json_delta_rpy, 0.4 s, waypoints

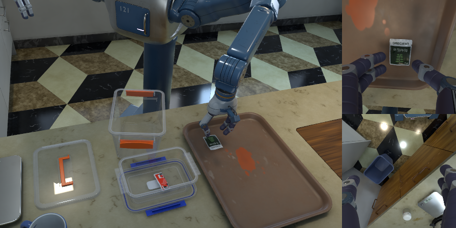R 546 -225 317, 0 0 -100, 0 100 0, 126, tips 0 -75 146, 12 74 147, -12 74 147. L 470 486 62, -4 0 -100, 71 -71 -3, 42, tips 0 30 146, 12 -29 147, -12 -29 147. Camera 1188 601 723, -71 -27 -65, -42 90 8

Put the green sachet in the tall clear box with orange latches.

{"right": {"position": {"x": 0.8, "y": 0.4, "z": -0.3}}, "left": {"position": {"x": -0.9, "y": -0.3, "z": -43.1}, "rotation": {"roll": -0.1, "pitch": 0.2, "yaw": 0.3}, "thumb": {"thumb_x": 0.0, "thumb_y": 0.1, "thumb_z": 0.0}, "index": {"index_x": 0.0, "index_y": -0.1, "index_z": 0.0}, "middle": {"middle_x": 0.0, "middle_y": -0.1, "middle_z": -0.1}}}
